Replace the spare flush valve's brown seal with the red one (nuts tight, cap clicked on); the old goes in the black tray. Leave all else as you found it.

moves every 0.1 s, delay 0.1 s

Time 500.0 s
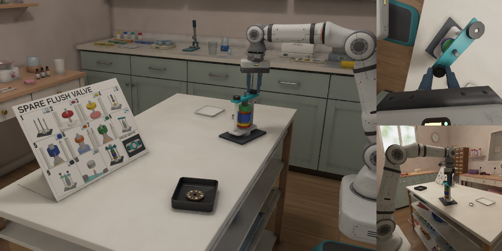C520 R567605624501600499400501508029e649549580

R500500500500542500500
R500500500500541500500
R500500500500541500500
R500500500500541500500
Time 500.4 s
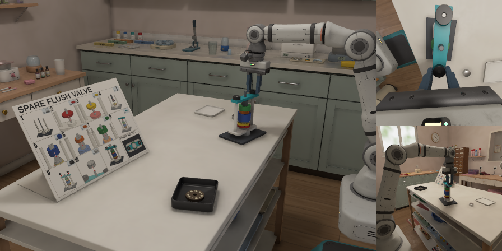C520 R567605624500600499423501563029e649549579

R500500500500541500500
R500500500500541500500
R500500500500541500500
R500500500500532500500
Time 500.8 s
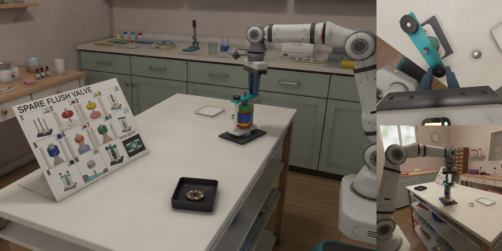C520 R568605624499600499471501596029e649549579

R500500500500517500500
hold
hold
R500500500500500500516
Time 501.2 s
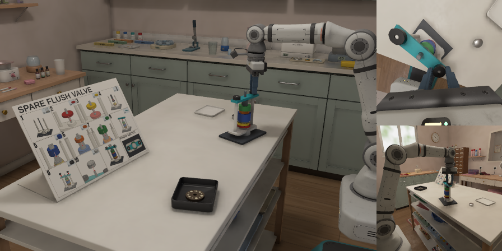C520 R568605624499600499494501600029e649549579

hold
hold
hold
hold
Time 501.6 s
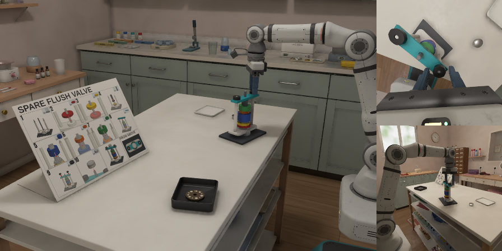C520 R568605624499600499494501600045e649549579

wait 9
R500500500500493500500
R500500500500481500500
R500500500500472500500
R500499500500468500500
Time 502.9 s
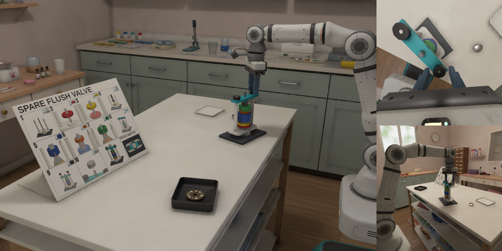C520 R567605624499600499476501597045e649549579

R500499500500468500500
R500500500500468500500
R501500500500468500500
R501500500500468500500
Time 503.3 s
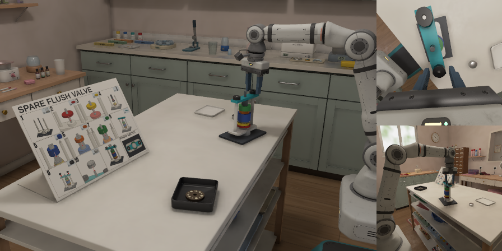C520 R567605624500600499435501576045e649549579

R500500500500468500500
R500500500500468500500
R500500500500468500500
R501499500500468500500
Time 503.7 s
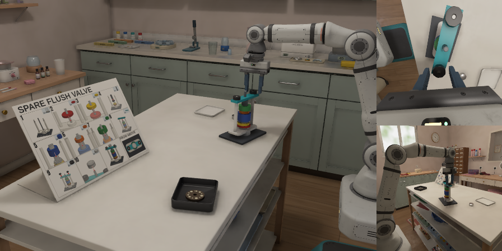C520 R567605624500600499408501538045e649549579

R500500500500468500500
R500500500500468500500
R500500499500469500500
R500500499500469500500
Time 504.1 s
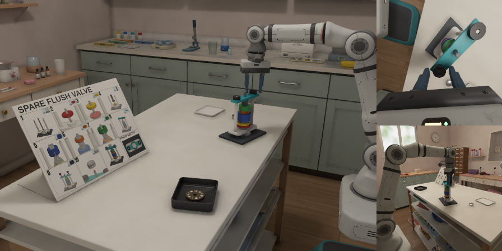C520 R567605624500600499400500493045e649549579

R500499500500468500500
R500499500500468499500
R500500500500468499500
R500500500500468500500
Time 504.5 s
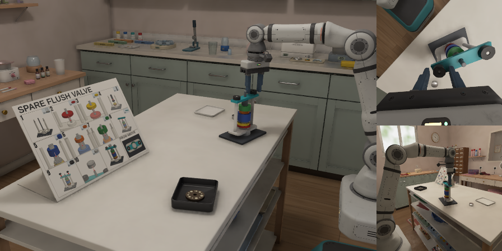C520 R567604624502600499414501449045e649549580

R500500501500468500500
R500500501500468500500
R499500500500468500500
R500500500500468500500
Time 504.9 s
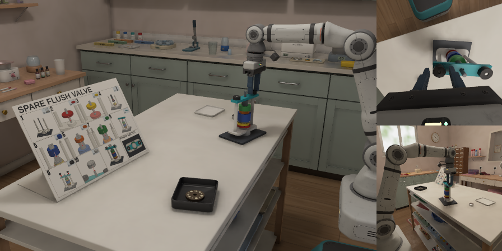C520 R567605624502600500446501416045e649549580

R500500500500468500500
R500500500500469500500
R501499500500469500500
R501499499500475500500
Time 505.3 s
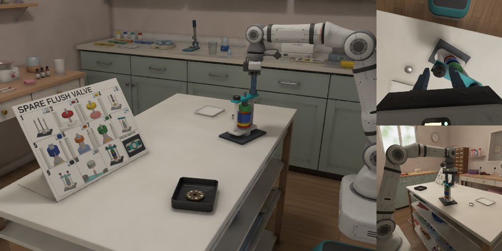C520 R567605624501600501489501401045e649549580

R500500500500487500500
hold
R500500500
hold
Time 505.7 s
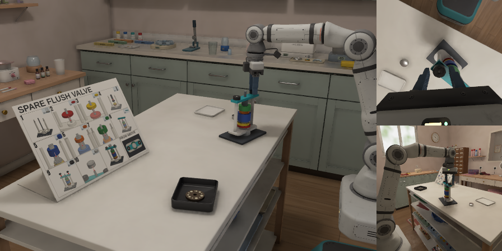C520 R567605624501600501507501400045e649549580

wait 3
R500500500500500500494
hold
hold
R500499500500500500494
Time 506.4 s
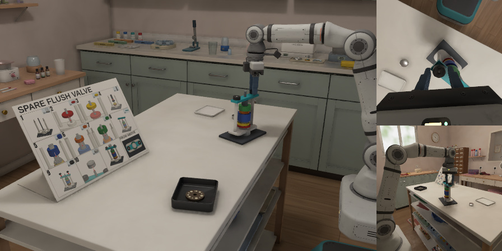C520 R567605624501600501506501400039e649549580

hold
R500500500500500500494
hold
R500500500500500500494
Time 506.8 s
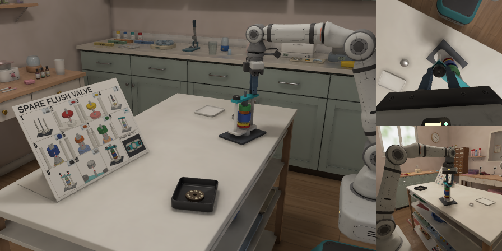C520 R567604624501600501506501400029e649549580

hold
hold
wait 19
R500500500500509500500
R500500500500525500500
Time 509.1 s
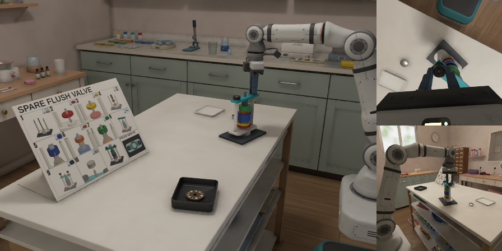C520 R567604624501600501505501400029e649549580

R500500500500537500500
R500500500500541500500
R500500500500541500500
R500500500500541500500
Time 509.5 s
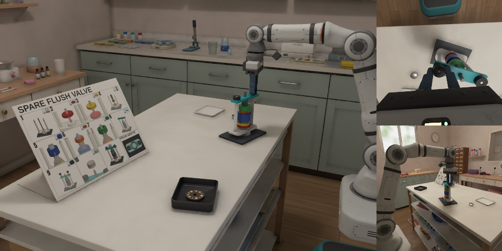C520 R567604624502600500455501411029e649549580

R500500500500541500500
R500500500500541500500
R500500500500541500500
R500500500500541500500
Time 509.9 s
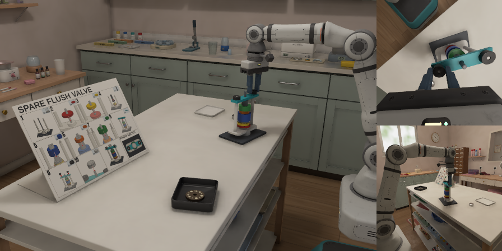C520 R567605624502600499413501451029e649549580

R500500500500541500500
R500500500500541500500
R500500500500541500500
R500500500500542500500
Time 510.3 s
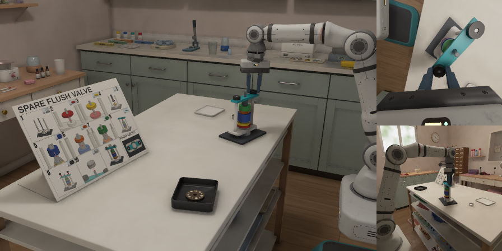C520 R567605624501600498400501509029e649549580

R500500500500542500500
R500500500500541500500
R500500500500541500500
R500500500500541500500
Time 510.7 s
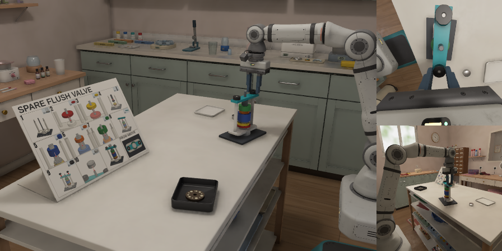C520 R567605624500600498423501564029e649549580

R500500500500541500500
R500500500500541500500
R500500500500541500500
R500500500500532500500
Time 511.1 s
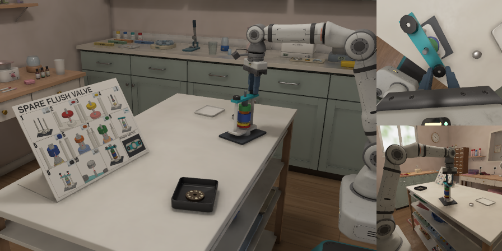C520 R568605624499600499472501596029e649549579

R500500500500517500500
hold
hold
R500500500500500500516
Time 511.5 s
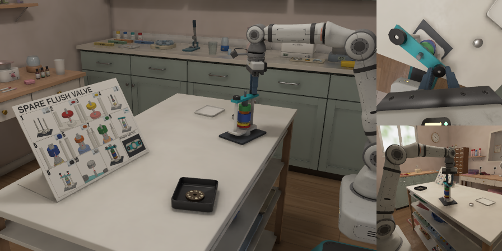C520 R568605624499600499494501600029e649549579

hold
hold
hold
hold
hold
